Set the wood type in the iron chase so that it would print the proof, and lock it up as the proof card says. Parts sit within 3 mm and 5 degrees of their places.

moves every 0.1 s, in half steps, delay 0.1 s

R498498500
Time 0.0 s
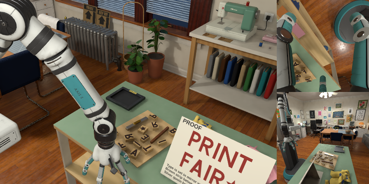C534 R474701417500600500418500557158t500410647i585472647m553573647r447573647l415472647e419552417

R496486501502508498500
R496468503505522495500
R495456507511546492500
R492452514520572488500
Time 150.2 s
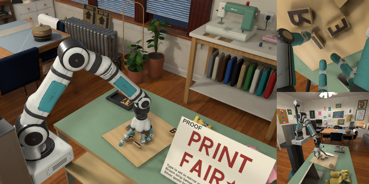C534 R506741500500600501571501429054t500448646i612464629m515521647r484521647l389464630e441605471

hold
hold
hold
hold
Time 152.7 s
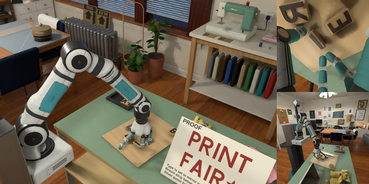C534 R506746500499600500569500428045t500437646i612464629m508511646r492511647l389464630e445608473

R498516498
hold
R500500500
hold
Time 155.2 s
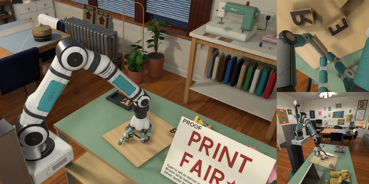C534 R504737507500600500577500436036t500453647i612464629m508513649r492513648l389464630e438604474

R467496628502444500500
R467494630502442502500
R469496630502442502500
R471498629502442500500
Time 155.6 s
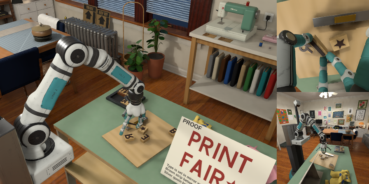C534 R497736535499600500596501473036t500453647i612464629m508513649r492513648l389464630e437609487

R469498630502442500500
R467496632502444500500
R468496634502444502500
R469498632502444502500
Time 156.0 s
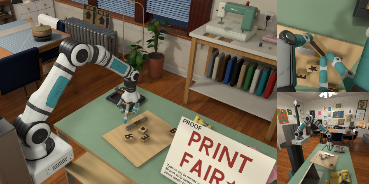C534 R490736564500600500599500517036t500453647i612464629m508513649r492513648l389464630e436618501

R469504630504442499500
R467510630504442499500
R472518623502446500500
R477524616502450500500
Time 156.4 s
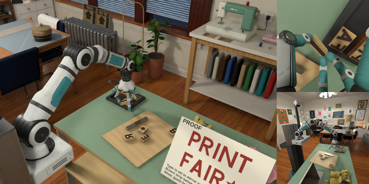C534 R483738593499600500582501557036t500453647i612464629m508513649r492513648l389464630e435634516

R482522591504460499500
R489516561504472499500
R495508529504486499500
R498502509502496500500
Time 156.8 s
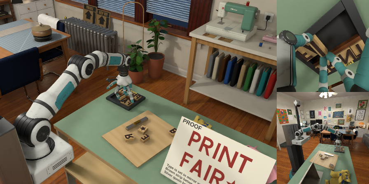C534 R479743611499600501564500577036t500453647i612464629m508513649r492513648l389464630e434649525

hold
hold
hold
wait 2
R503496495
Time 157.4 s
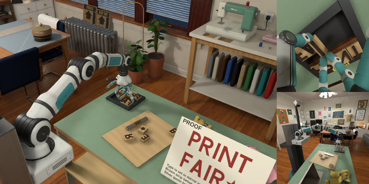C534 R479743612499600501563500577036t500453647i612464629m508513649r492513648l389464630e434649525

hold
hold
hold
R498500500496500503500
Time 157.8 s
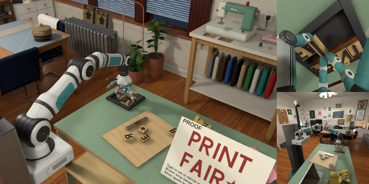C534 R479743612499600502564499577036t500453647i612464629m508513649r492513648l389464630e434649525

R498502502493500505500
R498508502495500505500
R500512500
R499516496
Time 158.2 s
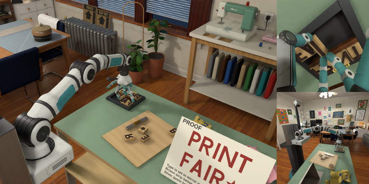C534 R479744613496600498563504577036t500453647i612464629m508513649r492513648l389464630e435656526

R499520496
R501520494
R501518494
R502510491
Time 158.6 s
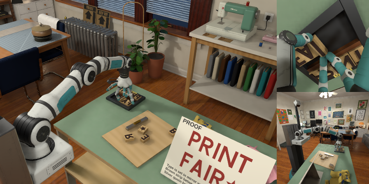C534 R479749612496600498563504577036t500453647i612464629m508513649r492513648l389464630e435657527

R502504489
R502500491
hold
hold
